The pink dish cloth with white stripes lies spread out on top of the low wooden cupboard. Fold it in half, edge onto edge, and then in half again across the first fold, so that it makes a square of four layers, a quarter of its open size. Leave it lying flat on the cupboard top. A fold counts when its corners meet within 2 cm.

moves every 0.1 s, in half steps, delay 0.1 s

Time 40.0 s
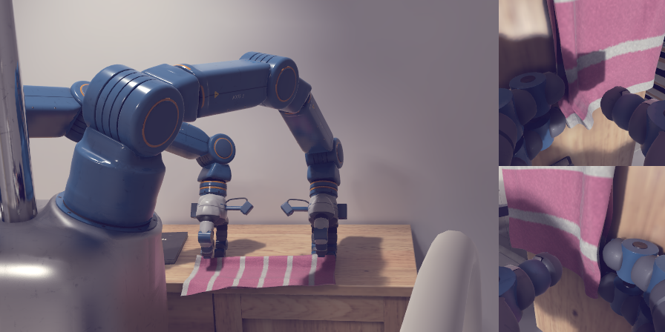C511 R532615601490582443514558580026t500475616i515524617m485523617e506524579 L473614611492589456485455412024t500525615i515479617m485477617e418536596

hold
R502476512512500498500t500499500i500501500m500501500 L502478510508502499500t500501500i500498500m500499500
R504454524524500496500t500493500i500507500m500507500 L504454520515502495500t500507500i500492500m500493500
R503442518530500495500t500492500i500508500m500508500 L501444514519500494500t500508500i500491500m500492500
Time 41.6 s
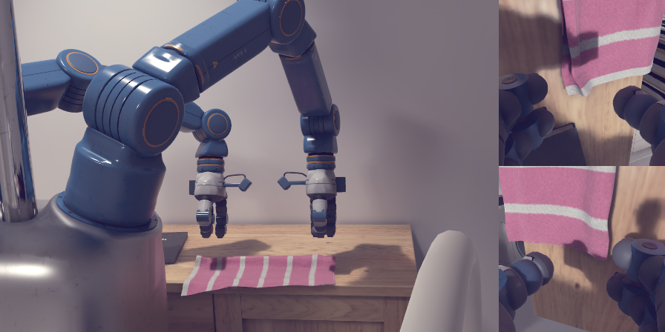C511 R531601599496597478517523596037t500469616i515529618m485529618e509494567 L473603614494595469483469407044t500534616i515467617m485468617e412521599

R482490426559500491500t500502499i500498499m500498499
R482498426561500491500t500506498i500494498m500494498
R484506424561500489500t500509497i500492498m500492498
R484512424561498489500t500509497i500492498m500492498
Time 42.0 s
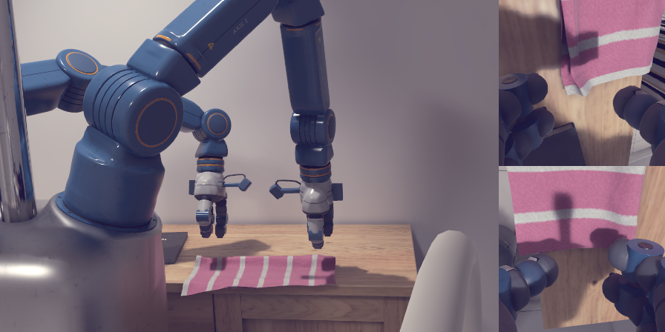C511 R528600583504597522518478596030t500473614i515526616m485526616e512476546 L473603614494595469483469407044t500534616i515467617m485468617e412521599

R485520430561498489500t500497502i500503501m500503501
R488528437563500490500
R489536453557500491500
R492542469550500493500
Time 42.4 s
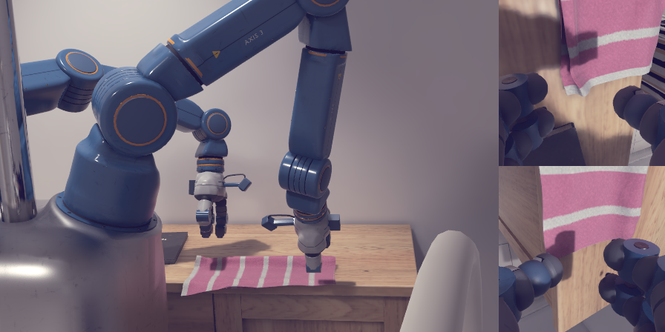C511 R525605568512577562514437576028t500474615i515525616m485525616e525484527 L473603614494595469483469407044t500534616i515467617m485468617e412521599

R494540481539500493500
R498534488528500495500t500499500
R499522494514500497500
L500500500
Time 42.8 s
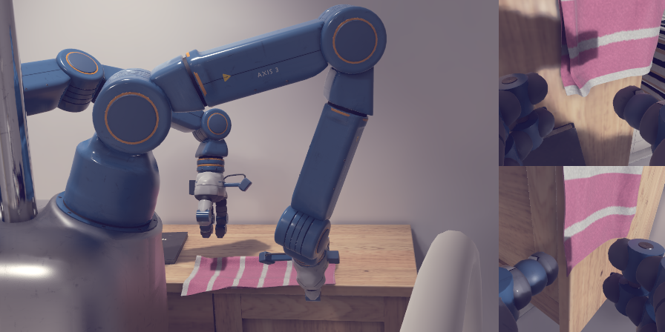C511 R525613564515558580511419557033t500472616i515527617m485527617e536505517 L474603614494595469483469406044t500534616i515467617m485468617e412521599

hold
hold
R501512506
R503524516
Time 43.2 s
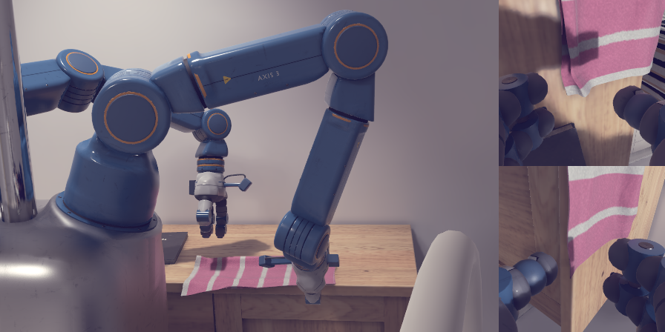C511 R525614564515558580510418557033t500471616i515527617m485527617e536507517 L474603614494595469483469407044t500534616i515467617m485468617e412521599

R504524522
R504516524
R504508524
R504502522
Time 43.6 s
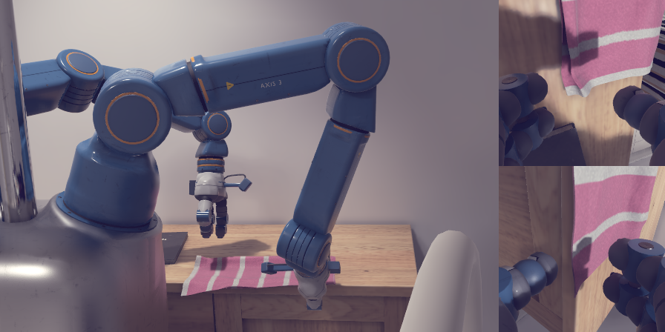C511 R525618569515558580510418557033t500471616i515527617m485527617e537512519 L474603614494595469483469407044t500534616i515467617m485468617e412521599

R502500512
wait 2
Rt500503500i500498500m500498500
Rt500505500i500496500m500496500
R500500500
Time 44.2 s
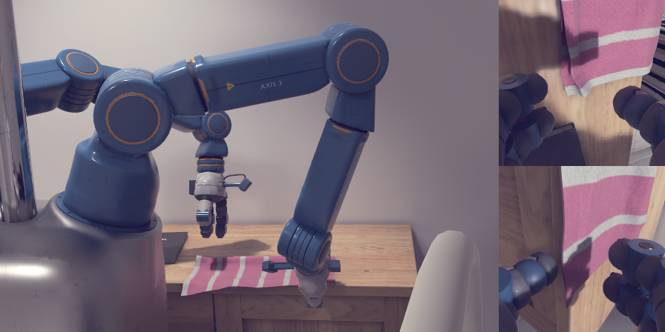C511 R526618571515558580510418557033t500472616i515527617m485527617e537512521 L474603614494595469483469407044t500534616i515467617m485468617e412521599

Rt500504500i500496500m500496500
Rt500501500i500499500m500499500
Rt500504498i500497499m500497499
Rt500504500i500496500m500496500
Rt500504500
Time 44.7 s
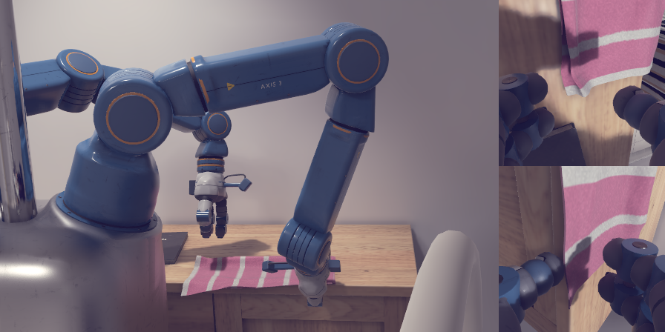C511 R526618571515558580510418557024t500476616i515523617m485523617e537512521 L474603614494595469483469407044t500534616i515467617m485468617e412521599

Rt500503501i500496501m500496501
Rt500504500i500496500m500496500
Rt500505500i500495500m500495500
Rt500505500i500495500m500495500
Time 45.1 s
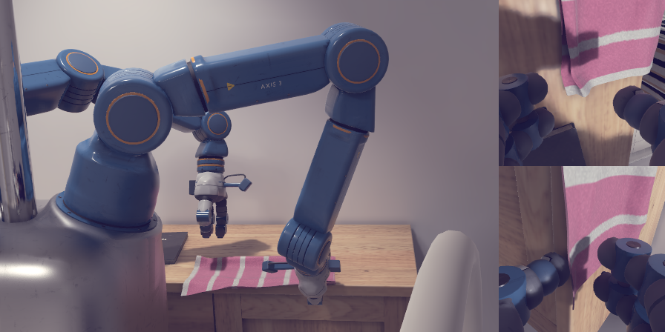C511 R526618571515558580510418557017t500480616i515520617m485520617e537512521 L474603614494595469483469407044t500534616i515467617m485468617e412521599

Rt500505500i500495500m500495500
Rt500505500i500494502m500494502
Rt500505500i500493502m500493502
Rt500505500i500492501m500492501
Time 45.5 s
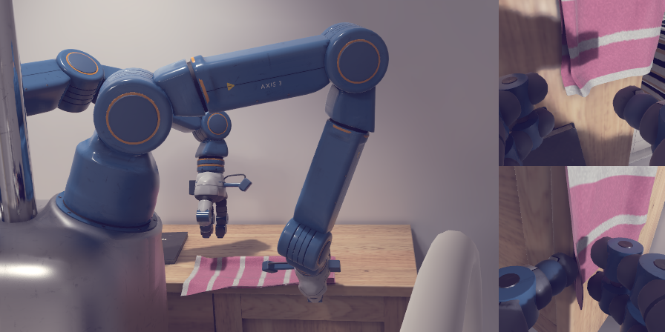C511 R526618571515558580510418557006t500486616i515515618m485515618e537512521 L474603614494595469483469407044t500534616i515467617m485468617e412521599

Rt500505500
Rt500505500i500494498m500494498
Rt500505500i500495498m500495498
Rt500505500
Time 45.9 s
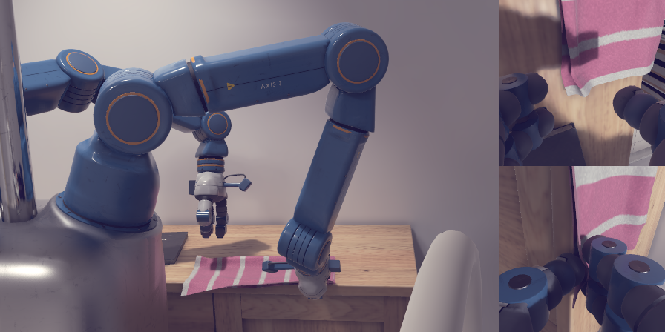C511 R526618571515558580510418557000t500490616i515510620m485510620e537512521 L474603614494595469483469407044t500534616i515467617m485468617e412521599

hold
Rt500501499i500501501
Rm500499499
Rt500507496i500497499m500497499
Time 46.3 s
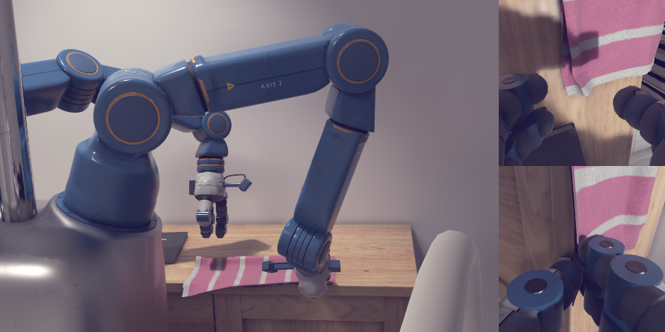C511 R526618571515558580510418557000t500493617i515509620m485509620e537512521 L474603614494595469483469407044t500534616i515467617m485468617e412521599

hold
hold
hold
R500498500
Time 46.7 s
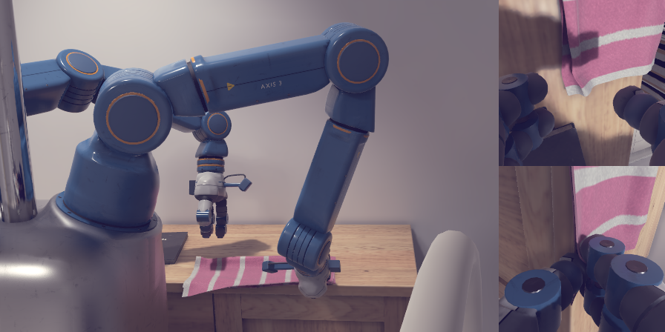C511 R526618571515558580510418557000t500494617i516509620m484509620e537512521 L474603614494595469483469407044t500534616i515467617m485468617e412521599

R500496500504500499500
R500492502510500498500
R501488504514500497500
R501488508516502497500t500507496i499496498m501496498
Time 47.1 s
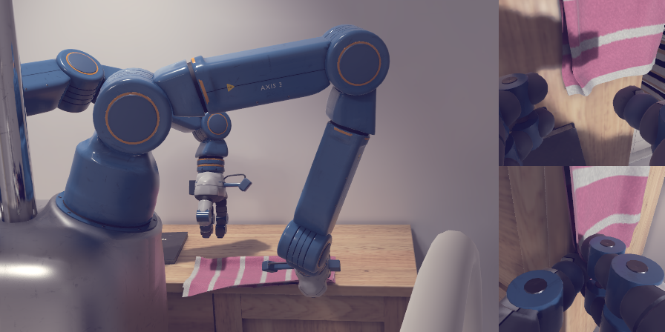C511 R526617571515554583510416553000t500495617i516509620m484509620e537513520 L474603614494595469483469407044t500534616i515467617m485468617e412521599

R501490514518500497500i499495498m501495498
R503494518516500497500t500508495
R504496520512500498500i499494497m501494497
R504498520t500508495i499493497m501493497
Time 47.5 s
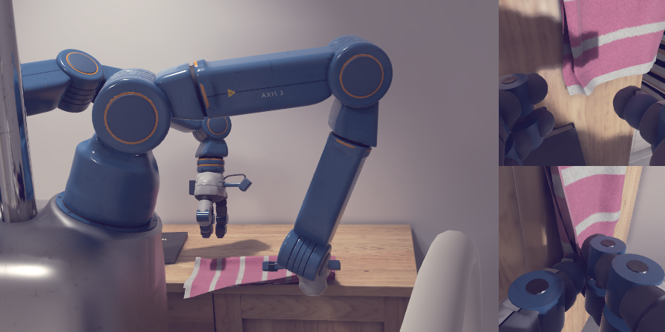C511 R526616575517544588508410543000t500495616i516509620m484509620e538517518 L474603614494595469483469407044t500534616i515467617m485468617e412521599

R501500518502500500500t500509494
R502500512i499492496m501492496
R503500506t500510493
Rm501491496
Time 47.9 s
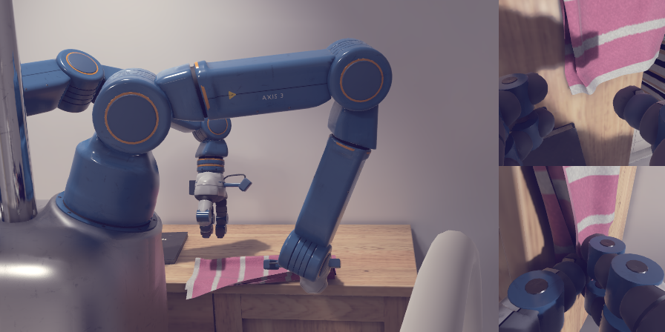C511 R527616578517542589508409541000t500496616i516509620m484509620e538519520 L474603614494595469483469407044t500534616i515467617m485468617e412521599

Ri499492496
hold
hold
L507500482506498499500t500497500i500503500m500503500
L512504463514496497500t500496499i500504499m500504499
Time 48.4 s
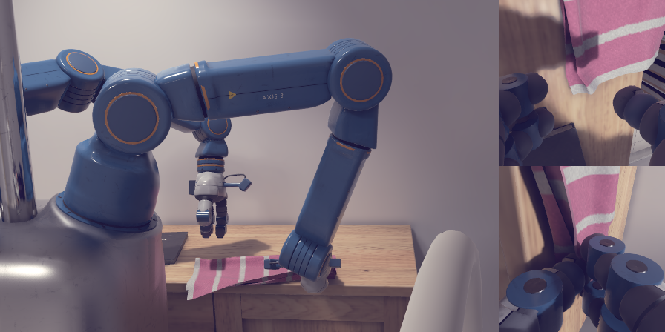C511 R527616578517542589508409541000t500496616i516508620m484508620e538519520 L474603613495595470483469406044t500534616i515467617m485468617e412521599

L517512448522494498500t500498500i500502500m500502500
L520520441526492497500t500496499i500504499m500504499
L519526439528492495500t500491497i500508498m500508498e531452470
L517532446526494495500t500499500i500501500m500501500e540460462
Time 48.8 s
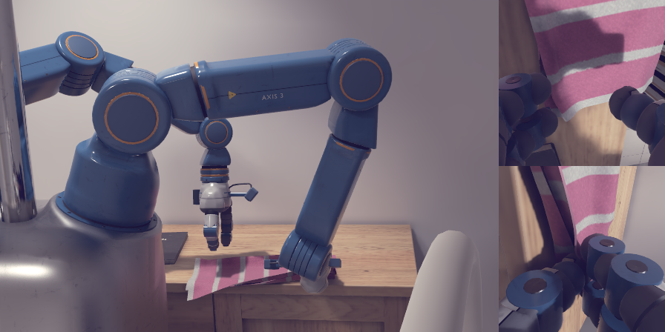C511 R527616578517542589508409541000t500496616i516508620m484508620e538519520 L478606602498599486488486402037t500530615i515471617m485471617e414512597

L514536457522496496500t500502501i500499501m500498501
L510540468516496497500
L505534481510498498500
R498498500498500500500 L501526494
